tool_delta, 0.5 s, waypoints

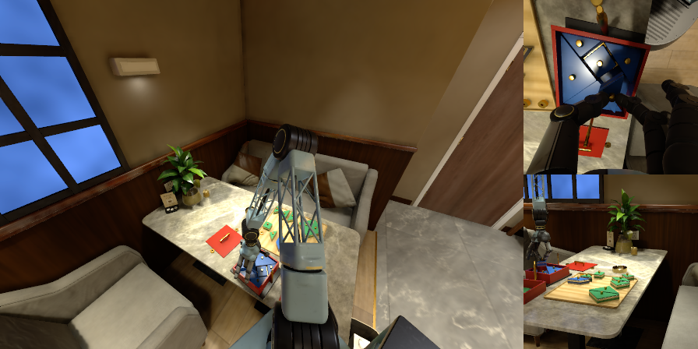R -55 941 548, 0 100 0, -50 0 -87, 8, tips 0 -14 175, 30 94 176, 0 17 178, -30 104 173. Base. Camera 1082, 0 55 84, 100 0 0

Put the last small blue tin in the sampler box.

R502497514500500499492t500508497m500486495r500504497 B500500500
